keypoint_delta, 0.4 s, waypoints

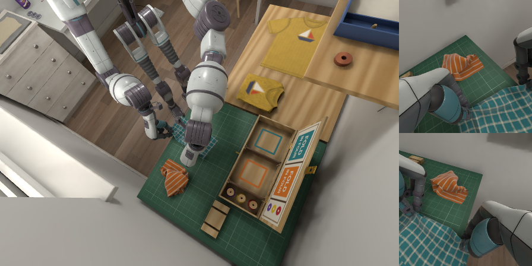R -294 837 314, 43 89 13, -46 35 -82, 0, tips 22 49 153, 25 67 156, 9 56 78. L -160 828 207, 10 93 34, 52 -34 78, 0, tips 21 -47 155, 25 -66 155, 9 -56 79. Base. Camera 1666, -16 93 33, 99 17 0

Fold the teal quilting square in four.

R500500500t502526489i504471488m500499501 L505503505498500501498500500t502482495i502515495m500500500 B500500500
